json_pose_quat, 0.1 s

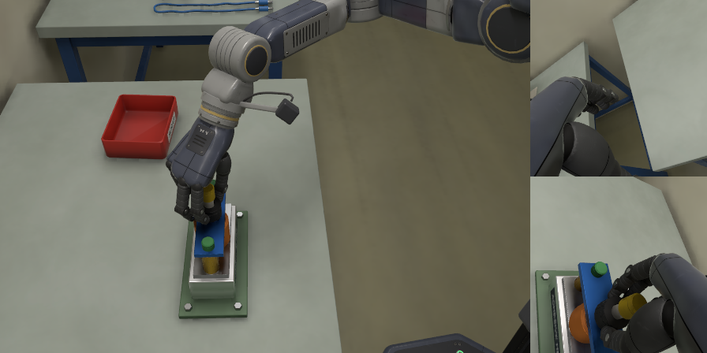R 533 -189 148, 0 0 -100, 72 70 -1, 27, tips 15 26 124, 24 69 125, 6 68 125, -10 41 57, -21 41 51. L 413 302 276, 0 0 -100, -100 0 0, 96, tips 15 12 123, 21 -106 124, 4 -106 125, -13 -107 122, -28 -104 102. Base. Camera 540 358 760, -12 -69 -71, -98 18 -1
{"right": {"position": [0.533, -0.189, 0.148], "rotation": [0.001, -0.389, -0.921, 0.002], "gripper": 0.027, "thumb": [0.015, 0.026, 0.124], "index": [0.024, 0.069, 0.125], "middle": [0.006, 0.068, 0.125], "ring": [-0.010, 0.041, 0.057], "little": [-0.021, 0.041, 0.051]}, "left": {"position": [0.413, 0.302, 0.276], "rotation": [0.000, -0.707, 0.707, 0.000], "gripper": 0.096, "thumb": [0.015, 0.012, 0.123], "index": [0.021, -0.106, 0.124], "middle": [0.004, -0.106, 0.125], "ring": [-0.013, -0.107, 0.122], "little": [-0.028, -0.104, 0.102]}, "base": [0.000, 0.000, 0.000]}

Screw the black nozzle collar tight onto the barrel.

{"right": {"rotation": [0.002, -0.540, -0.842, 0.002], "gripper": 0.013, "thumb": [0.018, 0.052, 0.115], "index": [0.022, 0.056, 0.122], "middle": [0.006, 0.056, 0.121], "ring": [-0.010, 0.042, 0.056]}, "left": {"rotation": [0.000, -0.707, 0.707, -0.001]}}
